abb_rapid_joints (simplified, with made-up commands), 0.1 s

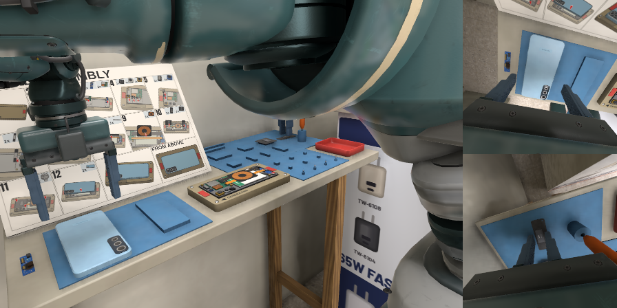R joints 76 44 -82 69 -98 86 -62, 557 -319 20, -2 0 -100, -100 5 2, 21. L joints 86 79 -92 122 -94 86 43, 362 341 74, 0 0 -100, 1 -100 0, 92. Torso joints 379. Base. Camera -116 395 271, 77 -56 -31, -60 -80 -6
T_ROB_R: MoveAbsJ [76.2,43.7,-81.8,69.3,-98.4,85.9,-61.8], v10, fine, tool0;
T_ROB_R: g_MoveTo 21.2;
T_ROB_L: MoveAbsJ [86.2,78.9,-91.7,121.8,-93.7,85.9,43.4], v10, fine, tool0;
T_ROB_L: g_MoveTo 91.5;
Set_torso [378.8];
Set_base [0.0,0.0,0.0];

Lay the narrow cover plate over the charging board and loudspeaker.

T_ROB_R: MoveAbsJ [76.1,43.7,-81.8,69.2,-98.4,85.9,-61.9], v10, fine, tool0;
T_ROB_R: g_MoveTo 18.2;
